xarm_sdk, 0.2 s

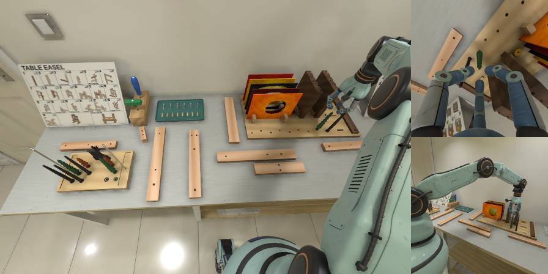R 583 -323 178, 0 0 -100, 97 26 0, 23, tips 0 -20 147, 17 10 147, -17 10 146. Base. Camera 40 213 742, 54 3 -84, 5 -100 0
arm.set_servo_cartesian([582.8, -322.9, 177.6, -179.9, 0.0, 105.1])
arm.set_gripper_position(140)
arm.move_thumb(0.0, -19.6, 146.7)
arm.move_index(17.1, 10.0, 146.9)
arm.move_middle(-16.9, 10.2, 146.1)
base.move(0.0, 0.0, 0.0)

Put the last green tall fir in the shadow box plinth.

arm.set_servo_cartesian([582.3, -322.6, 162.2, -180.0, 0.1, 105.1])
arm.set_gripper_position(142)
arm.move_index(16.9, 10.0, 146.9)
arm.move_middle(-16.7, 10.2, 146.1)
base.move(0.0, 0.1, 0.0)
